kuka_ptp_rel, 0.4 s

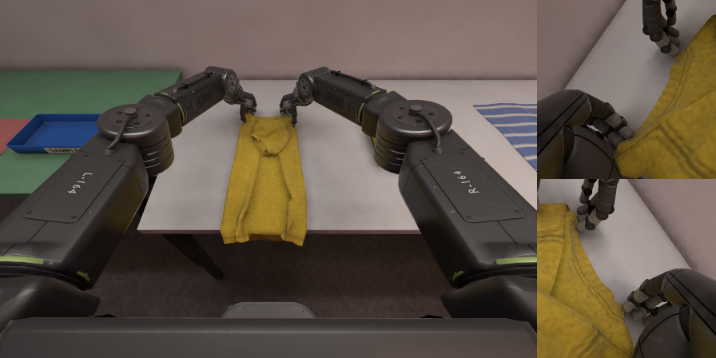R joints 84 8 -104 35 97 -40 3, 727 -69 834, 0 0 -100, 90 43 0, 58, tips 12 4 104, 18 75 105, 3 74 105, -11 74 102, -22 73 92. L joints 83 6 -99 29 98 -42 -5, 734 73 835, 0 0 -100, -89 45 0, 38, tips 13 -17 104, 17 -67 105, 4 -69 105, -11 -68 102, -22 -68 94. Torso joints 650. Base. Head 0 54. Camera 127 0 1310, 58 0 -81, 0 -100 0

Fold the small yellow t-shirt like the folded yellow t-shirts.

R: PTP_REL {A1 0.08, A2 0.22, A3 -0.06, A4 0.35, A5 -0.08, A6 0.02, A7 0.17}
R: GRIP(53.1)
R: SET_thumb({thumb_x 0.3, thumb_y 2.7, thumb_z 0.6})
R: SET_index({index_x 0.0, index_y -5.3, index_z 0.1})
R: SET_middle({middle_x 0.0, middle_y -5.2, middle_z 0.0})
R: SET_ring({ring_x 0.0, ring_y -4.2, ring_z 0.0})
R: SET_little({little_x -0.3, little_y -5.0, little_z 1.2})
L: PTP_REL {A1 -0.01, A2 -0.03, A3 0.01, A4 -0.05, A5 0.01, A6 -0.01, A7 -0.03}
L: GRIP(29.2)
L: SET_thumb({thumb_x -0.2, thumb_y -2.8, thumb_z -0.8})
L: SET_index({index_x 0.0, index_y 4.5, index_z -0.1})
L: SET_middle({middle_x 0.0, middle_y 4.3, middle_z 0.3})
L: SET_ring({ring_x 0.0, ring_y 6.4, ring_z 0.1})
L: SET_little({little_x -0.4, little_y 6.7, little_z 0.4})
